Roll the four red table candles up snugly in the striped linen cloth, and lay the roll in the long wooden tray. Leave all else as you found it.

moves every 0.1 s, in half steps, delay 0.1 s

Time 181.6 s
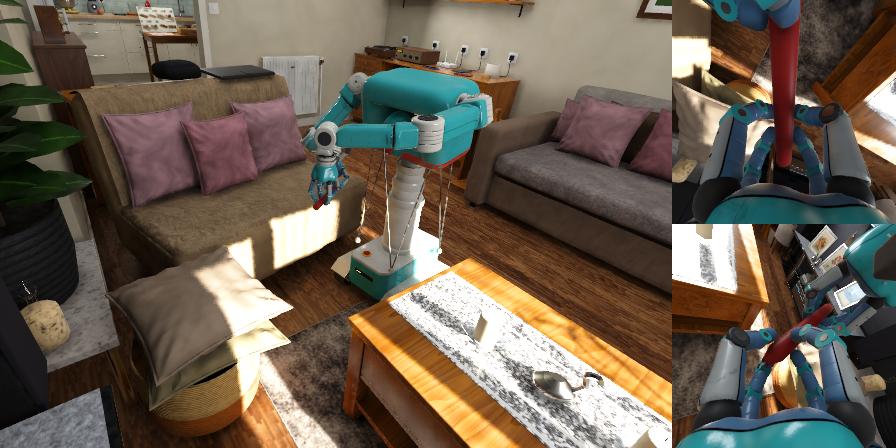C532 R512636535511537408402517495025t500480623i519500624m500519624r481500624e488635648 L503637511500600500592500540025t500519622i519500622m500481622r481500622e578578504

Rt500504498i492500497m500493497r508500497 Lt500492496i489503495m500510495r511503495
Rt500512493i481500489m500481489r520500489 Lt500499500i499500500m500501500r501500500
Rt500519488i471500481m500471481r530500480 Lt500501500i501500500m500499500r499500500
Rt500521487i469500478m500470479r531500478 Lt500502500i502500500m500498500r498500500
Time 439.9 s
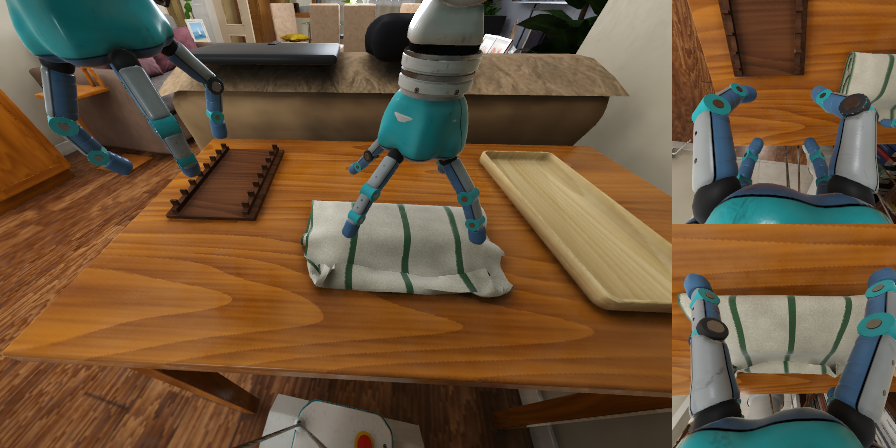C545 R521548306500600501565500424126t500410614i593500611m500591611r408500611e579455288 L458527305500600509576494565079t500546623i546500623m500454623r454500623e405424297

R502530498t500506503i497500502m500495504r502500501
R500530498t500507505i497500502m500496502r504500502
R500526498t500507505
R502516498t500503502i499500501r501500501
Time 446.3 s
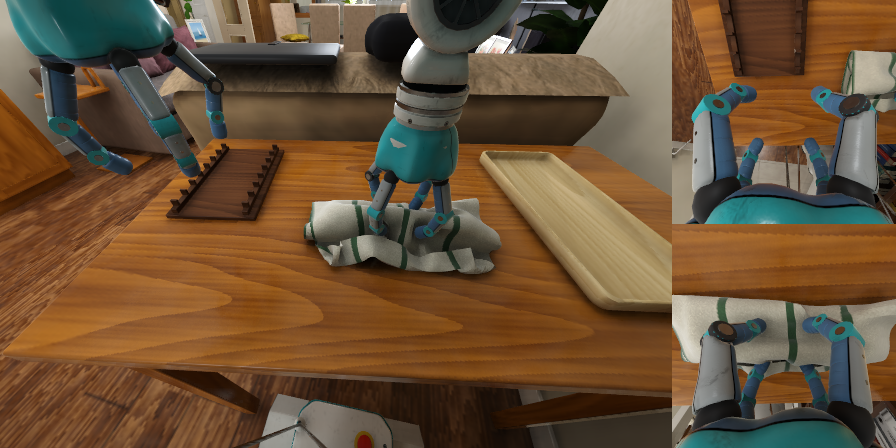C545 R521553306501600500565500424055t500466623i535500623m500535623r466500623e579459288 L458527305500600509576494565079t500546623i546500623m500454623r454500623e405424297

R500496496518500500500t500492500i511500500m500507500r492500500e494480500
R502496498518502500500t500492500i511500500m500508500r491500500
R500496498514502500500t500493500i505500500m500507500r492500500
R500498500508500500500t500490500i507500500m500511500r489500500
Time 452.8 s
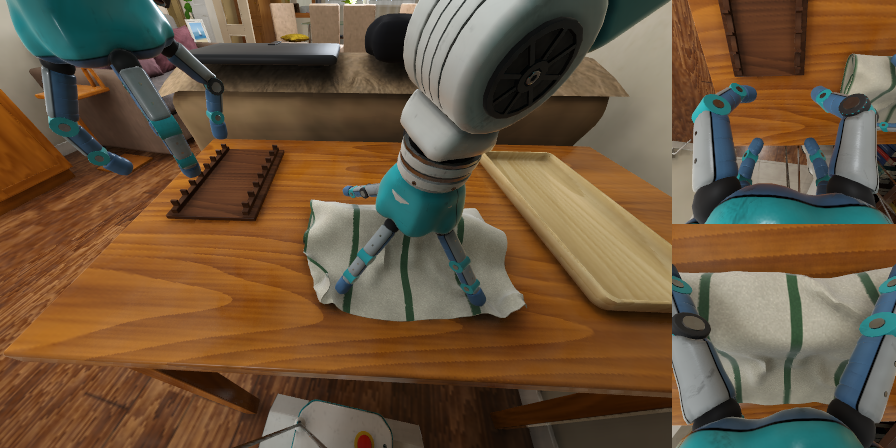C545 R521558298501598517564513424126t500397601i603500601m500603601r399500604e575458289 L458527305500600509576494565079t500546623i546500623m500454623r454500623e405424297

hold
hold
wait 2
R500488510496500500500t500503503i496500504m500496504r504500504e498488500
R500480520492500500500t500510508i490500509m500490509r510500509
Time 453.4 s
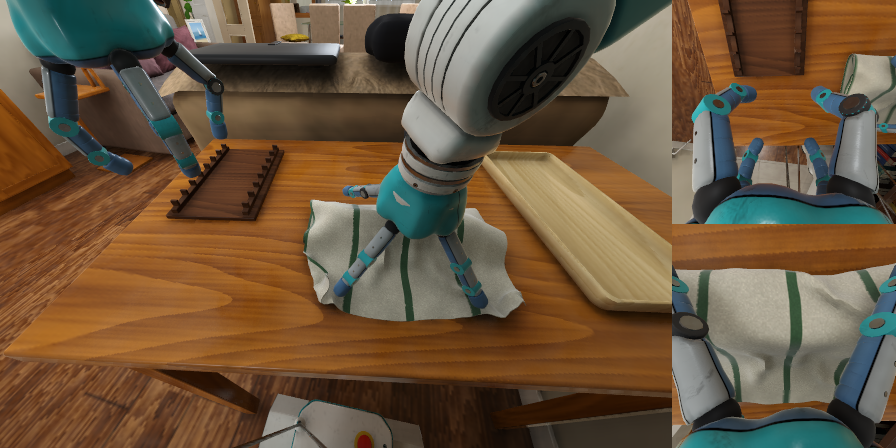C545 R521558298501598517564513424126t500397601i603500601m500603601r397500601e575458289 L458527305500600509576494565079t500546623i546500623m500454623r454500623e405424297

R500478524490500500500t500511509i490500508m500490508r510500508
R500480522490500500500t500502502i497500503m500497503r503500503
R500486520492500502500t500499499i498500502m500498502r502500502
R500490516492500502500t500507505i490500507m500490507r510500507
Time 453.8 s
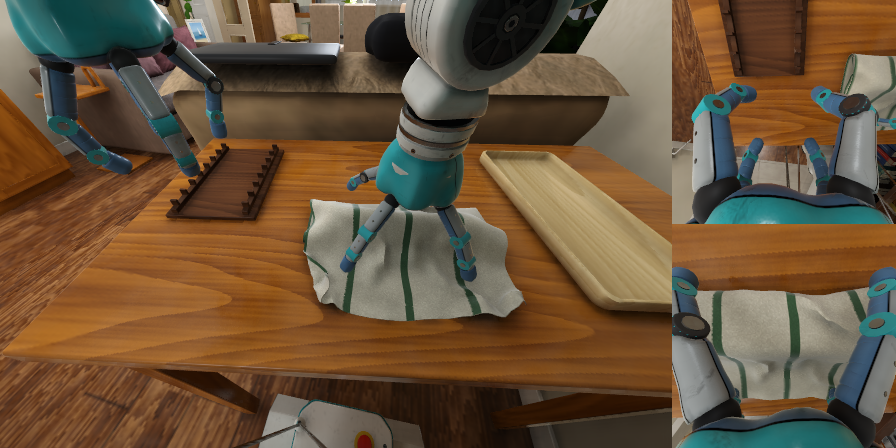C545 R521555302501599511564508424126t500406609i594500609m500594609r406500609e576455288 L458526305500600509576494565079t500546623i546500623m500454623r454500623e405424297

R502494514492500500500
R504498514492500500500t500508506i491500506m500491506r509500506
R502504510494500500500t500509506i492500505m500492505r508500505
R500508506496500500500t500514508i493500504m500493504r507500504
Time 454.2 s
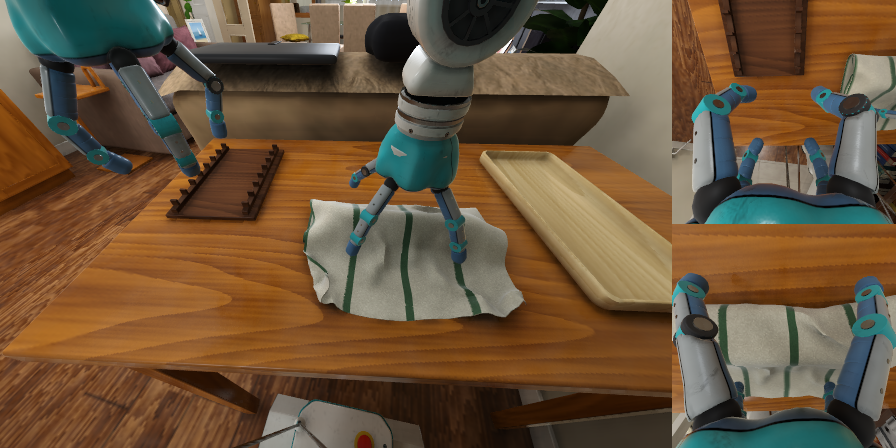C545 R521554306500600505564504423126t500411613i586500615m500586615r414500615e577457288 L458526305500600509576494565079t500546623i546500623m500454623r454500623e405424297

R500510500496500500500t500512507i493500504m500493504r507500504
R500512498496502500500t500510505i490500505m500490505r510500505
R500508498t500507503i490500504m500490504r510500504
Rt500498499i496500502m500496502r505500502
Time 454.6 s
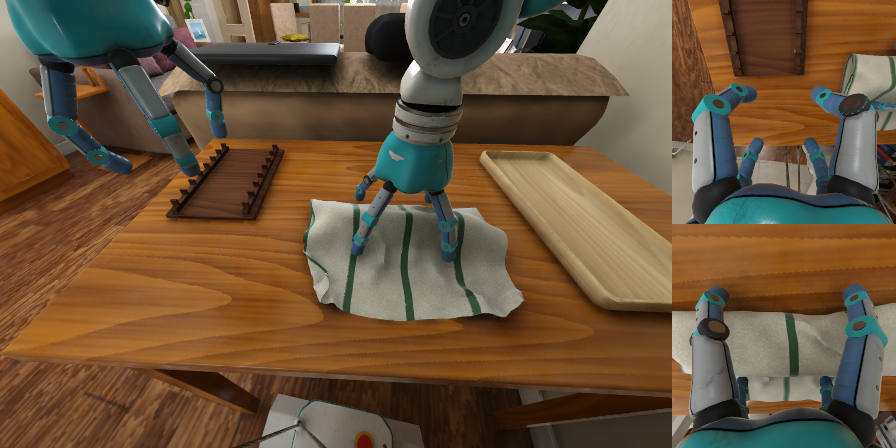C545 R521556307500600501564501423126t500425621i578500620m500578620r422500620e577460288 L458526305500600509576494565079t500546623i546500623m500454623r454500623e405424297

Rt500496499r501500501
Rt500503500i494500500m500494500r506500500
Rt500511501i494500500m500494500r506500500
Rt500512501i495500500m500495500
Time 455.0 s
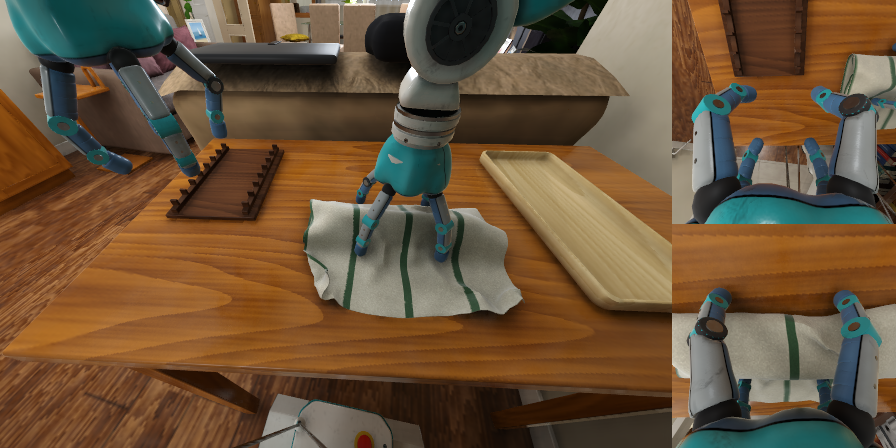C545 R521557307500600500564500423126t500429623i569500623m500569623r432500623e577461288 L458526305500600509576494565079t500546623i546500623m500454623r454500623e405424297

Rt500504500i495500500m500495500r505500500
Rt500501500i495500500m500495500
Rt500501500
Rt500506500i495500500m500495500r505500500
Rt500509500i495500500m500495500r505500500
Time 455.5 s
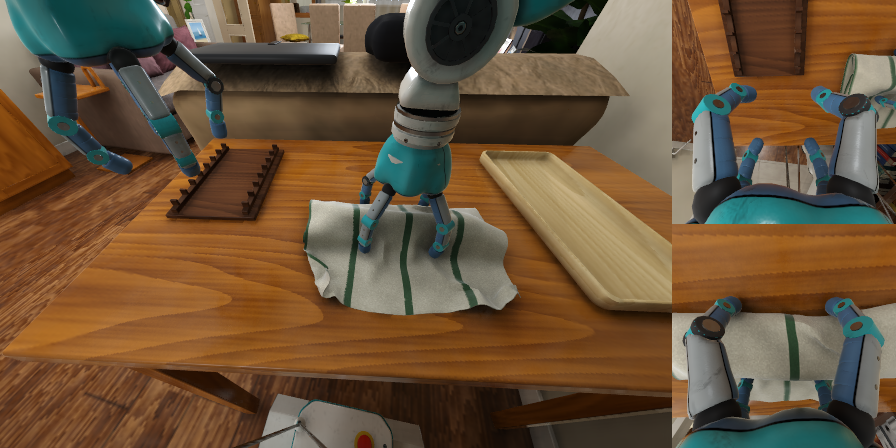C545 R521557307500600500564500423111t500437623i562500623m500562623r438500623e577461288 L458526305500600509576494565079t500546623i546500623m500454623r454500623e405424297

Rt500509500i491500500m500491500r508500500
Rt500508500i488500500m500488500r512500500
Rt500506500i488500500m500488500r512500500
Rt500506500i495500500m500494500r510500500
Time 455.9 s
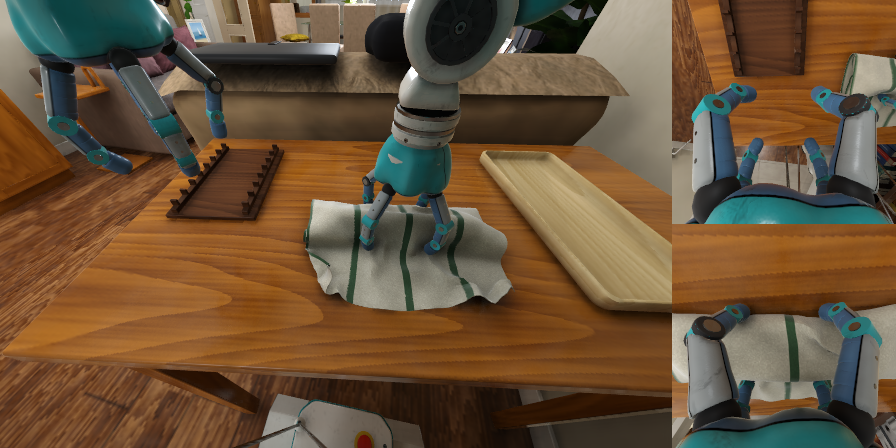C545 R521557307500600500564500423094t500447623i553500623m500554623r446500623e577461288 L458526305500600509576494565079t500546623i546500623m500454623r454500623e405424297

R500496500t500505500i499500500m500499500r501500500
R498494500t500501500i492500500m500492500r508500500
Rt500506500i484500500m500484500r515500500
R500494498t500511500i479500499m500478499r521500499
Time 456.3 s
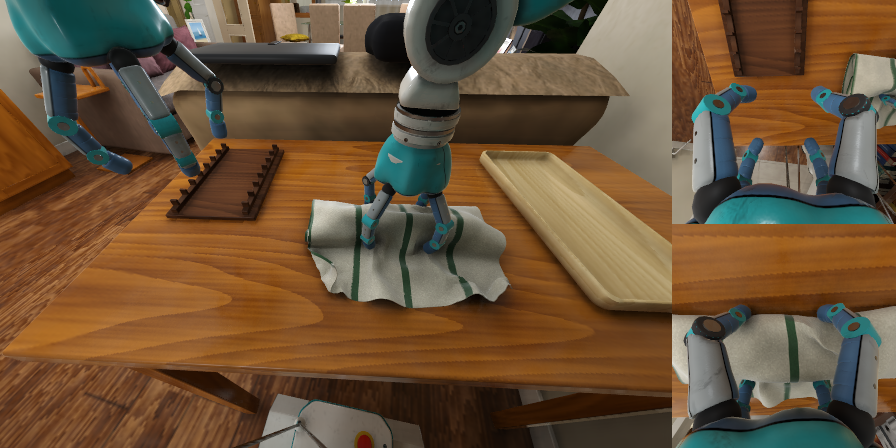C545 R521557307500600500564500423093t500447623i553500623m500554623r447500623e577461288 L458526305500600509576494565079t500546623i546500623m500454623r454500623e405424297

R500494498
R500494500i479500498
Rr519500498
Rm500480498
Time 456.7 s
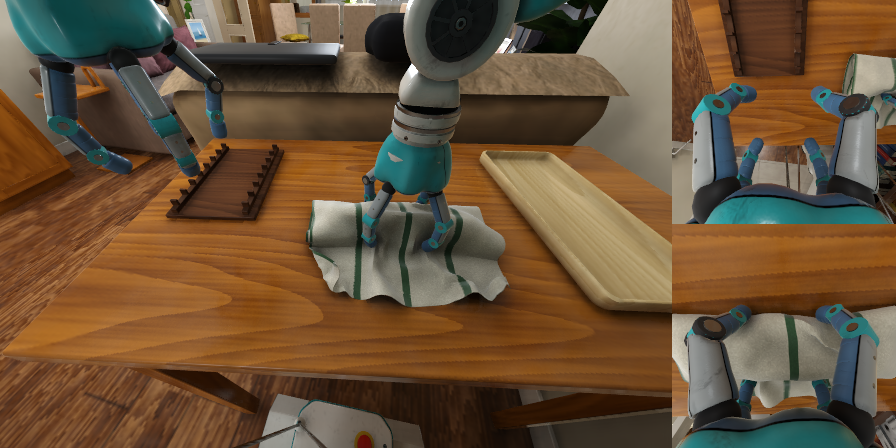C545 R521557307500600500564500423091t500447623i551500623m500552623r450500623e577461288 L458526305500600509576494565079t500546623i546500623m500454623r454500623e405424297

Rt500512499
Ri479500498m500479498
Rr520500498
Rt500512498i484500497m500484497r516500497
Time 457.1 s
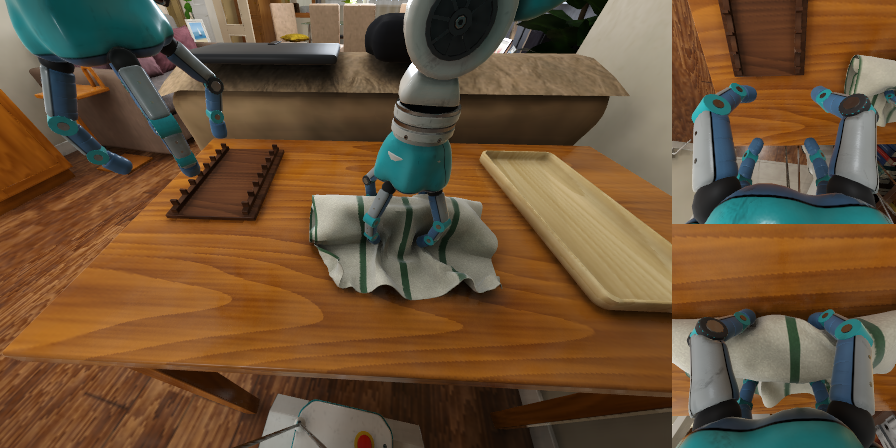C545 R521557307500600500564500423077t500453623i542500623m500543623r457500623e577461288 L458526305500600509576494565079t500546623i546500623m500454623r454500623e405424297

Rt500511499i483500497m500484497r515500497
Rt500510499m500484497r514500497
Rt500510499i483500496m500484497r514500497 L500498500
Rt500502500i498500501m500498501r501500501
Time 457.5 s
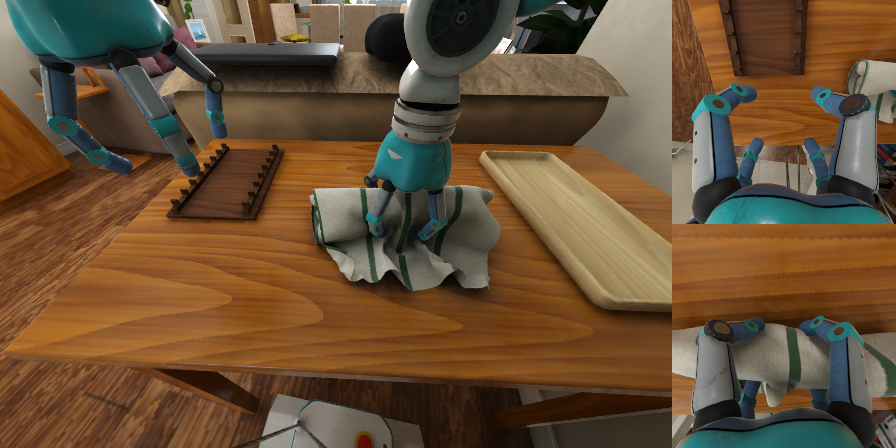C545 R521556307500600501564500423053t500464622i531500622m500531621r470500621e577460289 L458526305500600509576494565079t500546623i546500623m500454623r454500623e405424298

Rt500497501i504500503m500505503r496500503
Rt500497502
Rt500499501
hold
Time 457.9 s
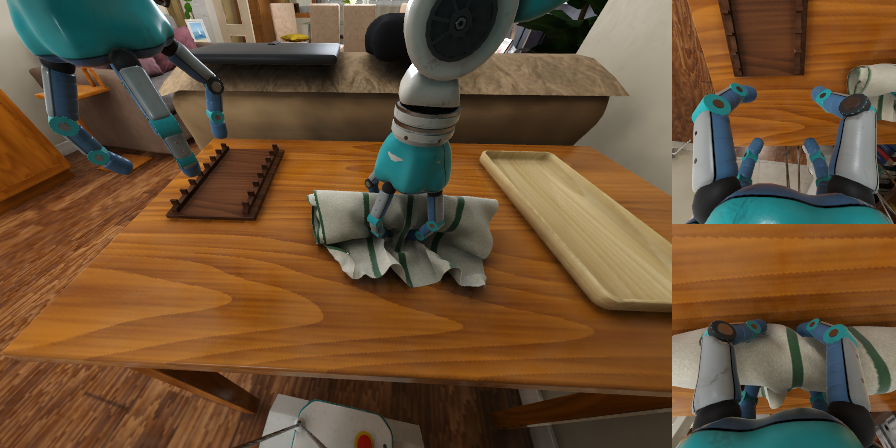C545 R521557307500600500564500423048t500466623i528500623m500528622r472500623e577461288 L458527305500600509576494565079t500546623i546500623m500454623r454500623e405424298

Ri499500500m500499500
Rr501500500
hold
hold
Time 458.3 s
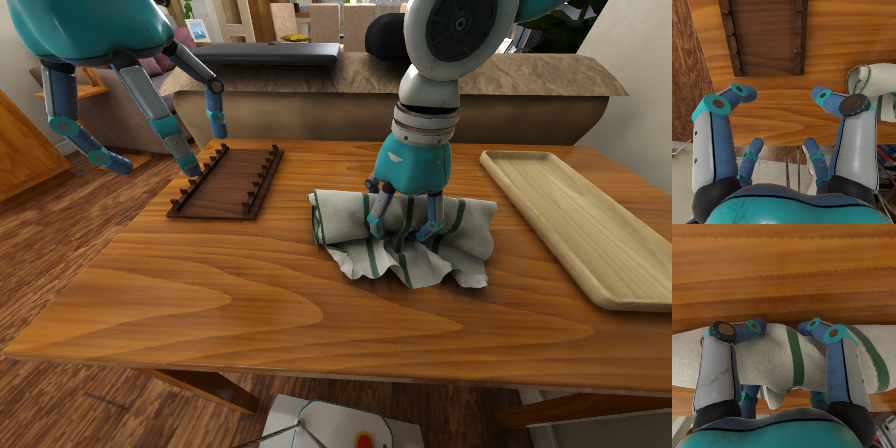C545 R521557307500600500564500423049t500466623i528500623m500529623r471500623e577461288 L458527305500600509576494565079t500546623i546500623m500454623r454500623e405424297

hold
hold
hold
hold
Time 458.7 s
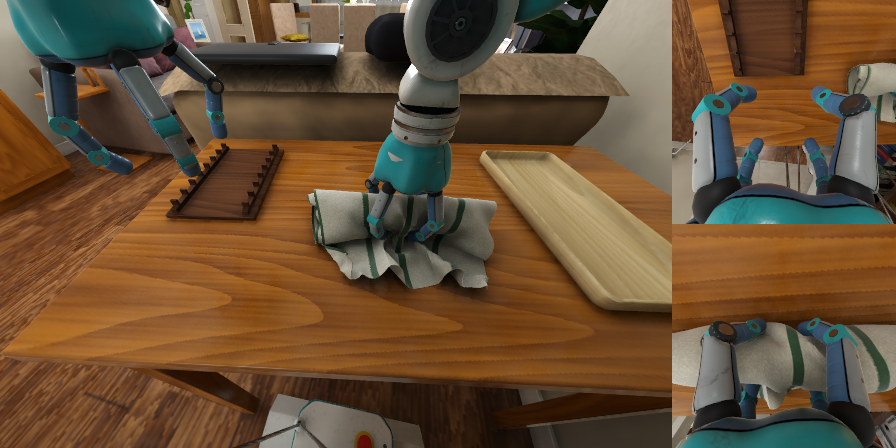C545 R521557307500600500564500423049t500466623i528500623m500528623r471500623e577461288 L458527305500600509576494565079t500546623i546500623m500454623r454500623e405424297

hold
hold
hold
hold
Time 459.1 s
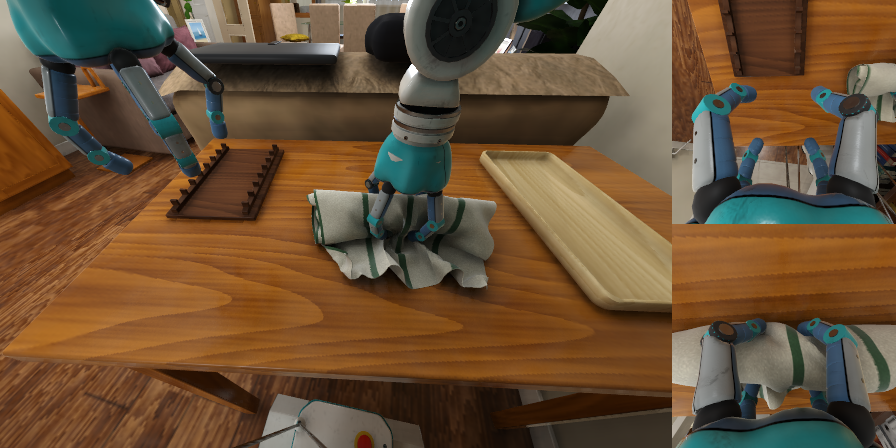C545 R521557307500600500564500423049t500466623i528500623m500528623r471500623e577461288 L458527305500600509576494565079t500546623i546500623m500454623r454500623e405424297

hold
hold
hold
hold
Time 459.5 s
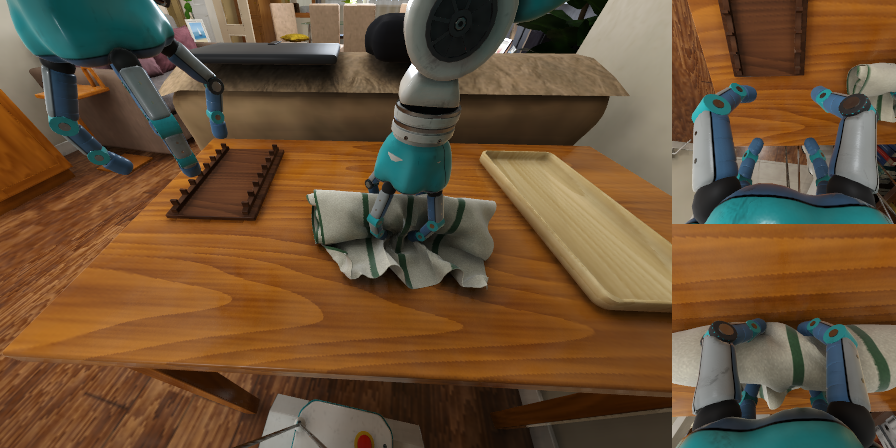C545 R521557307500600500564500423049t500466623i528500623m500528623r471500623e577461288 L458527305500600509576494565079t500546623i546500623m500454623r454500623e405424297

hold
hold
hold
hold
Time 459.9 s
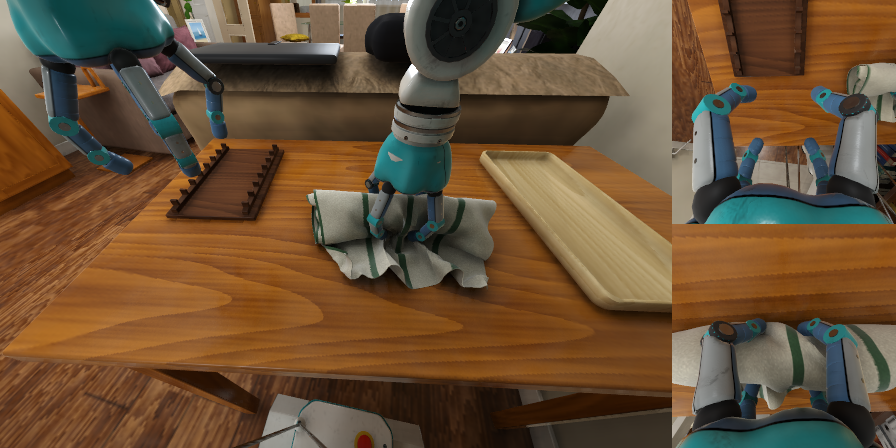C545 R521557307500600500564500423049t500466623i528500623m500529623r471500623e577461288 L458527305500600509576494565079t500546623i546500623m500454623r454500623e405424297

hold
hold
hold
hold
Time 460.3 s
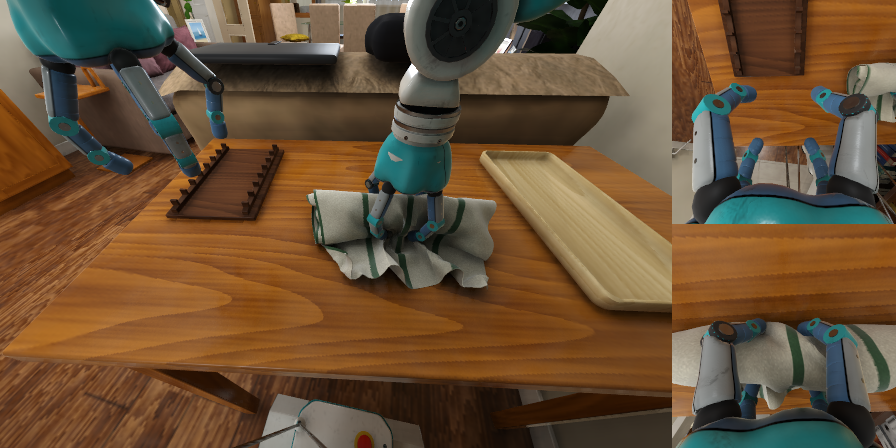C545 R521557307500600500564500423049t500466623i528500623m500529623r471500623e577461288 L458527305500600509576494565079t500546623i546500623m500454623r454500623e405424297

hold
hold
hold
hold
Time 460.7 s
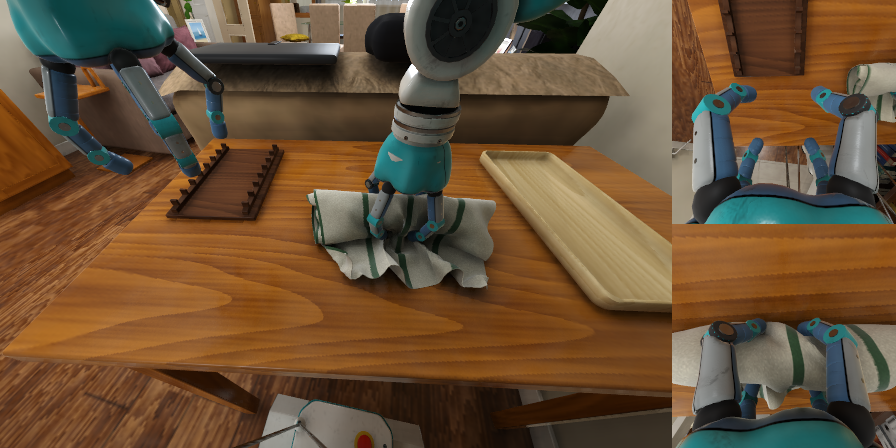C545 R521557307500600500564500423049t500466623i528500623m500529623r471500623e577461288 L458527305500600509576494565079t500546623i546500623m500454623r454500623e405424297

hold
hold
hold
hold
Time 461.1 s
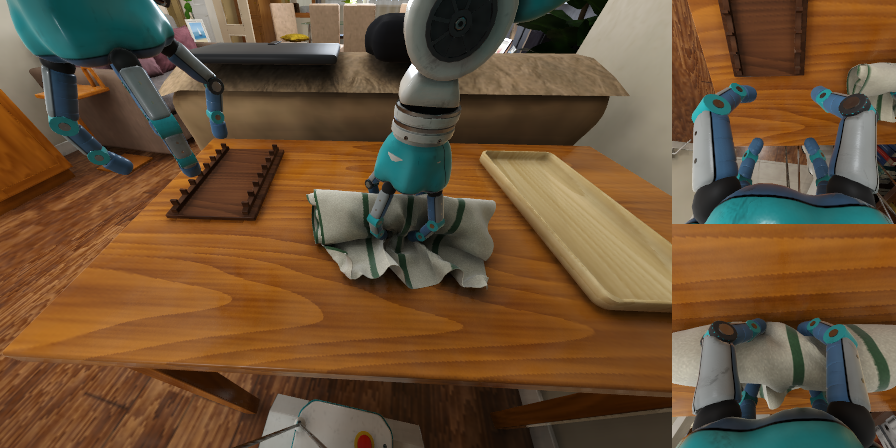C545 R521557307500600500564500423049t500466623i528500623m500529623r471500623e577461288 L458527305500600509576494565079t500546623i546500623m500454623r454500623e405424297

hold
hold
hold
hold
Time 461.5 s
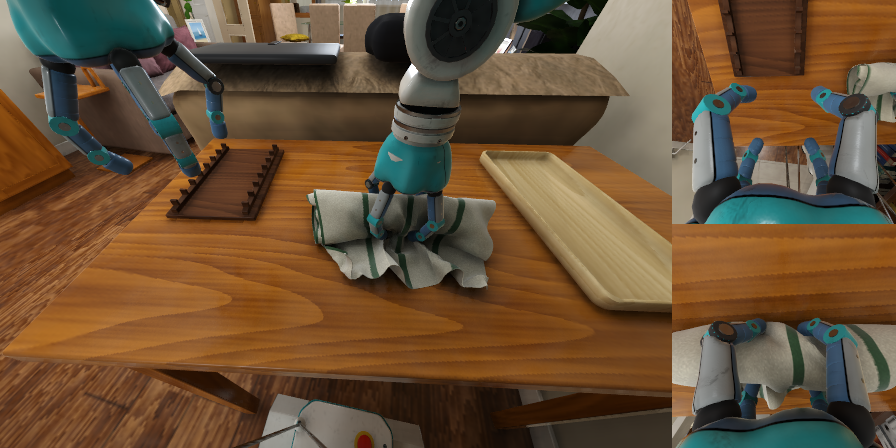C545 R521557307500600500564500423049t500466623i528500623m500529623r471500623e577461288 L458527305500600509576494565079t500546623i546500623m500454623r454500623e405424297

R500486498
R500478498
R500474498
R500472498
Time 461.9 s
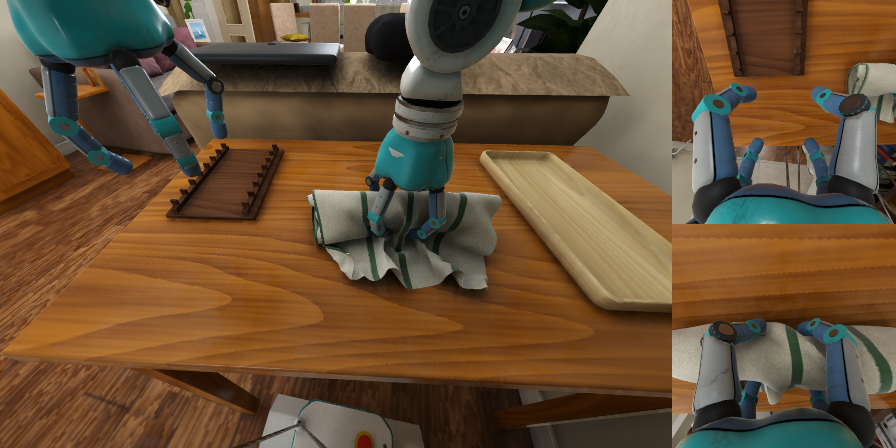C545 R521555307500600500564500423049t500466623i528500623m500529623r471500623e577459288 L458527305500600509576494565079t500546623i546500623m500454623r454500623e405424297

R500460498
R500450498
R500442500
R500440500e508460492
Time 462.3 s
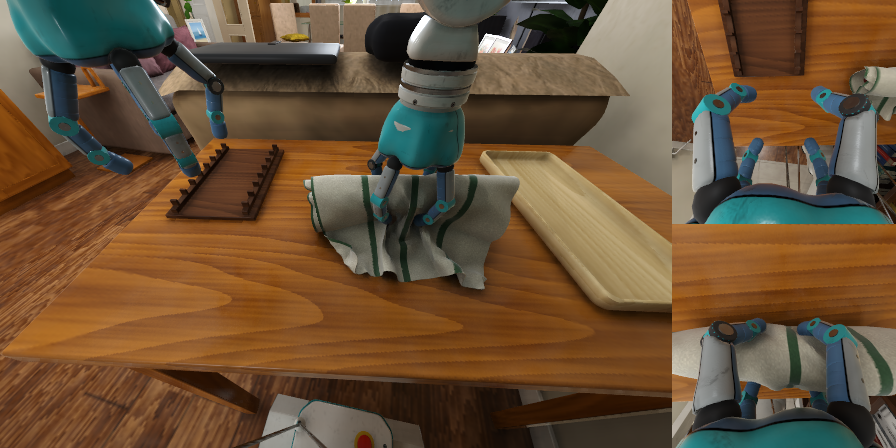C545 R521548307500600501564500423049t500466623i528500623m500529623r471500623e579454287 L458527305500600509576494565079t500546623i546500623m500454623r454500623e405424297

R500438500e506462492
R500442500e508468492
R500464500e504478494
hold
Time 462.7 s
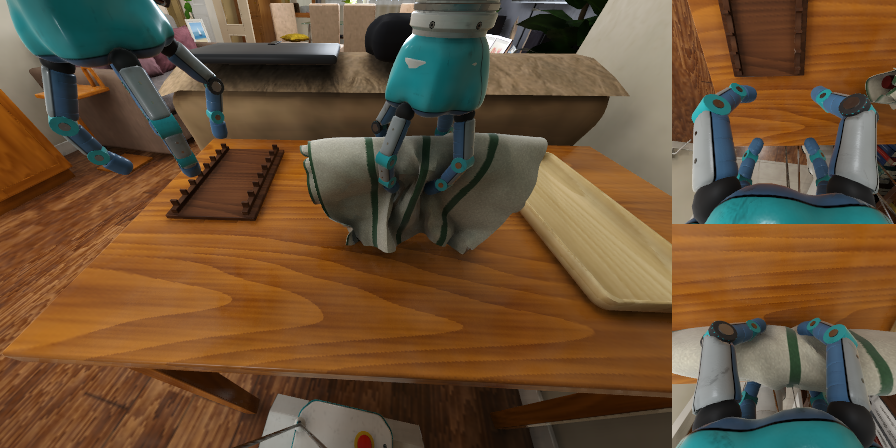C545 R522537307500600501564500423049t500466623i528500623m500529623r471500623e581446286 L458527305500600509576494565079t500546623i546500623m500454623r454500623e405424297

hold
R500494498
hold
hold
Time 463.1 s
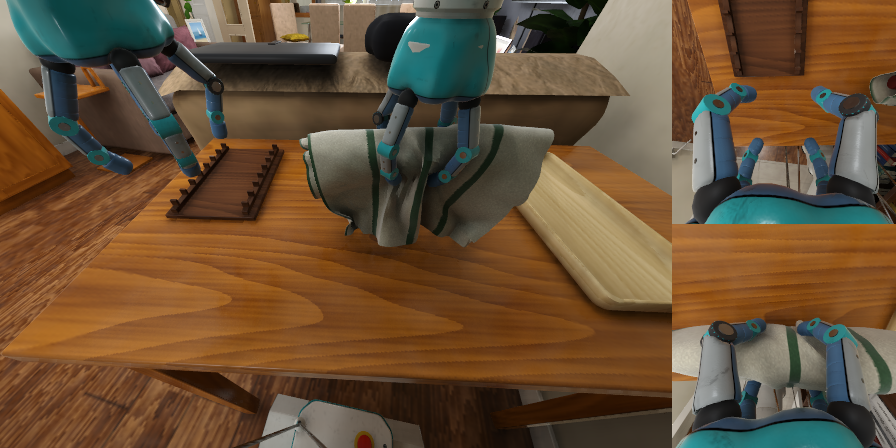C545 R522534307500600500564500423049t500466623i528500623m500529623r471500623e581445285 L458527305500600509576494565079t500546623i546500623m500454623r454500623e405424297

hold
hold
hold
hold
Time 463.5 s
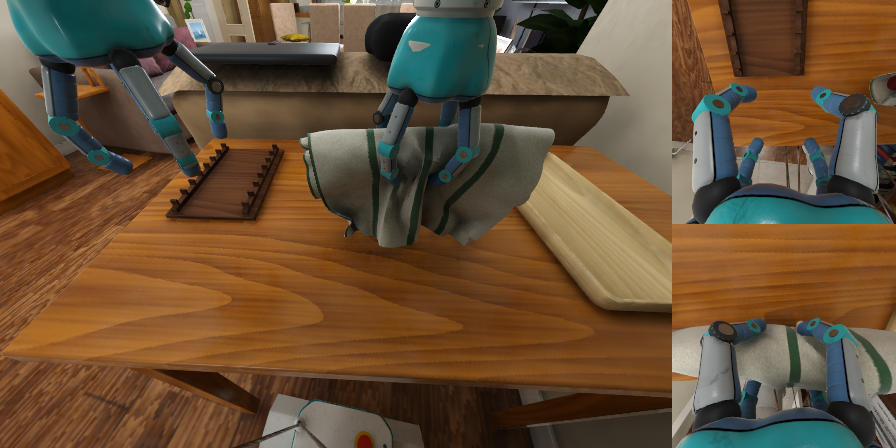C545 R522534307500600500564500423049t500466623i528500623m500529623r471500623e581445285 L458527305500600509576494565079t500546623i546500623m500454623r454500623e405424297

hold
hold
hold
hold
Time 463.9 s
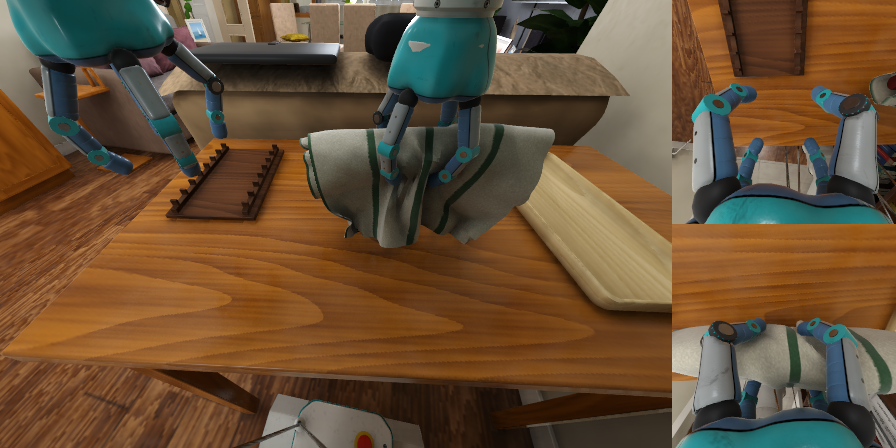C545 R522534307500600500564500423049t500466623i528500623m500529623r471500623e581445285 L458527305500600509576494565079t500546623i546500623m500454623r454500623e405424297

hold
hold
hold
hold
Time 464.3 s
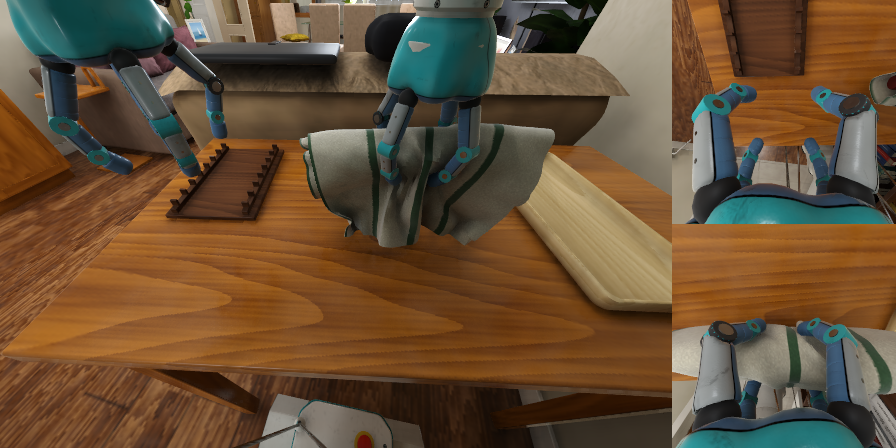C545 R522534307500600500564500423049t500466623i528500623m500529623r471500623e581445285 L458527305500600509576494565079t500546623i546500623m500454623r454500623e405424297

hold
hold
hold
hold
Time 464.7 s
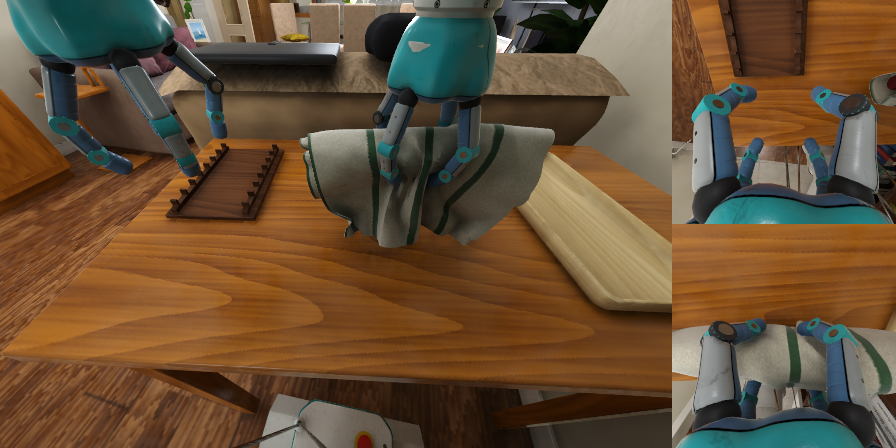C545 R522534307500600500564500423049t500466623i528500623m500529623r471500623e581445285 L458527305500600509576494565079t500546623i546500623m500454623r454500623e405424297

R508494502500484500500
R518494506500470500500
R524494508500464500500
R524492508500464500500
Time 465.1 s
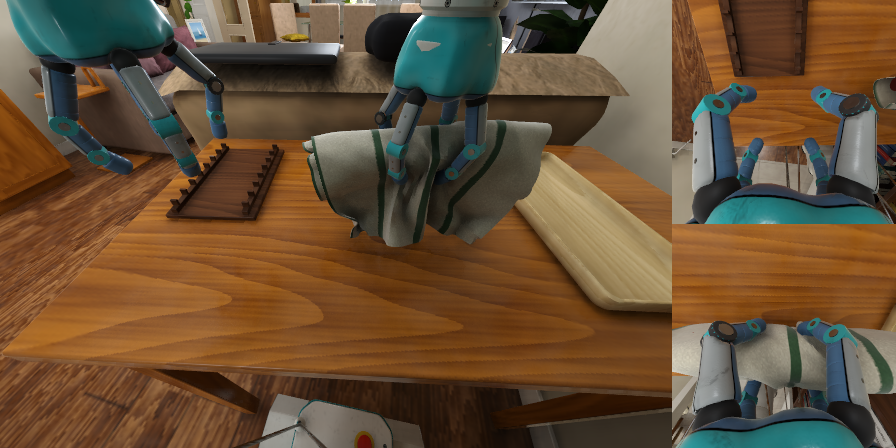C545 R523534308500600500570500428049t500466623i528500623m500529623r471500623e583446285 L458527305500600509576494565079t500546623i546500623m500454623r454500623e405424297

R522490508500464500500
R522492506500464500500
R524494508500464500500
R524494508500466500500
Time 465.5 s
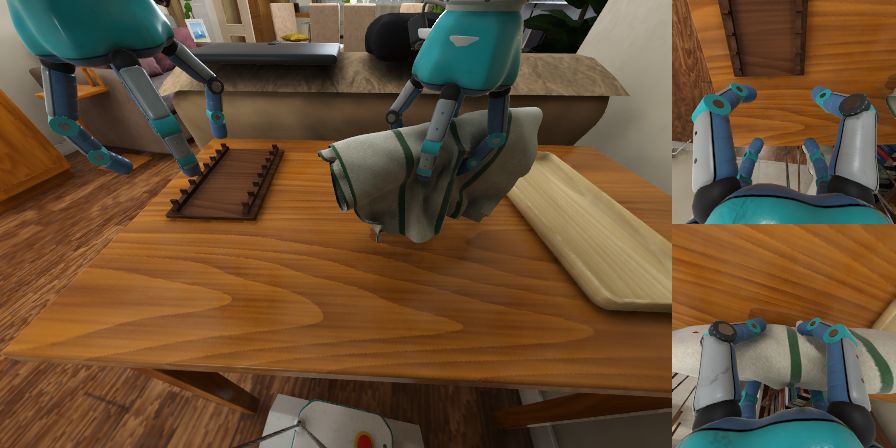C545 R528534310500600500586500450049t500466623i528500623m500529623r471500623e588447284 L458527305500600509576494565079t500546623i546500623m500454623r454500623e405424297

R524492508500466500500
R524492508500464500500
R524492508500464500500
R524492508500464500500
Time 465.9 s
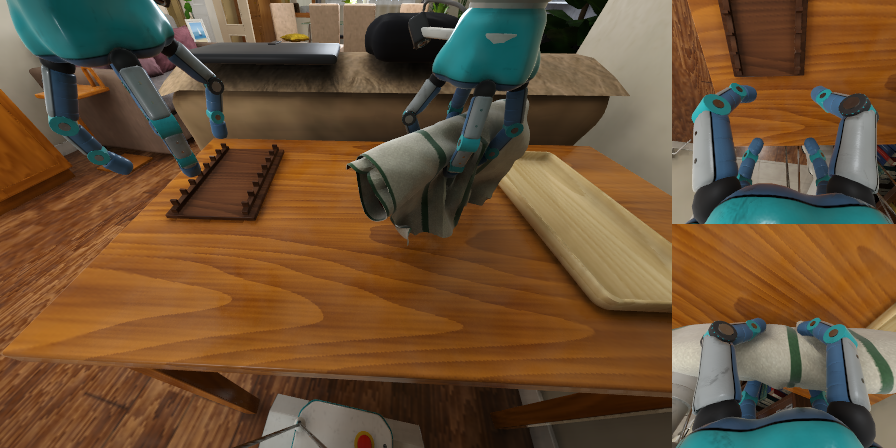C545 R534533312500600500598500478049t500466623i528500623m500529623r471500623e592448283 L458527305500600509576494565079t500546623i546500623m500454623r454500623e405424297

R524492508500466500500
R522492508500466500500
R522492508500464500500
R524492508500464500500
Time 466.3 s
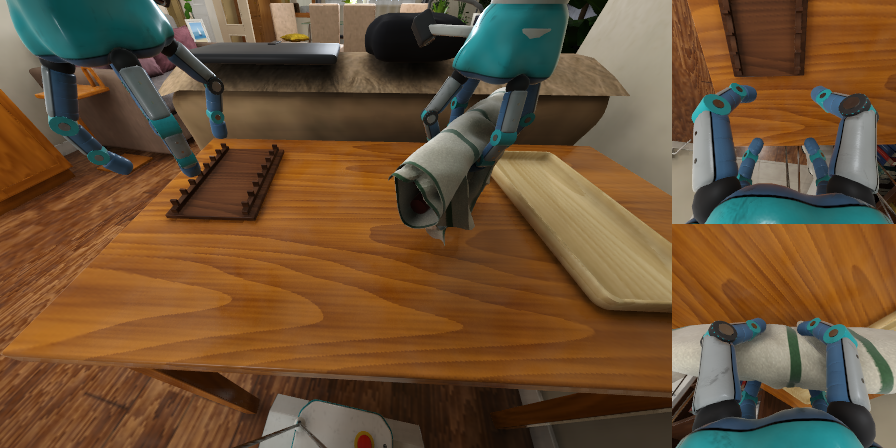C545 R539533314500600500600500505049t500466623i528500623m500529623r471500623e596449281 L458527305500600509576494565079t500546623i546500623m500454623r454500623e405424297

R524492506500464500500e516498492
R524492506502464500500e516498492
R524490506502466500500e516498492
R524492506500466500500e516500492
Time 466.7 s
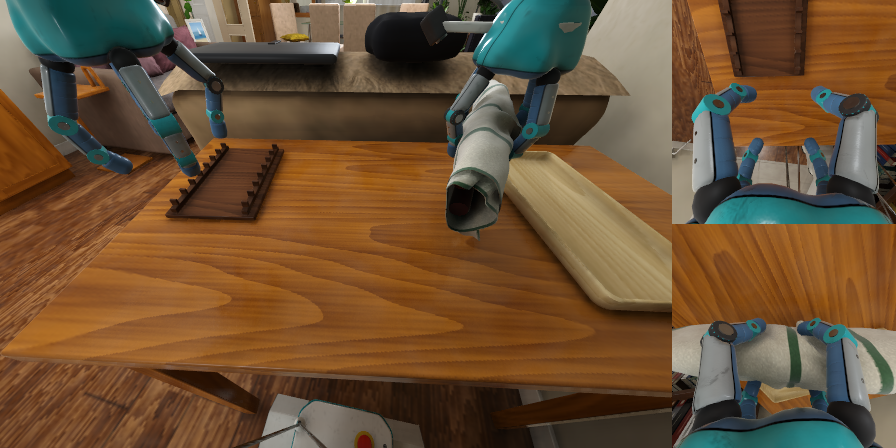C545 R544532316500600500596500529049t500466623i528500623m500529623r471500623e600449280 L458526305500600509576494565079t500546623i546500623m500454623r454500623e405424297

R526496506500468500500e516502492
R530502504500472500500
R538508502500478500500
R544514500500482500500
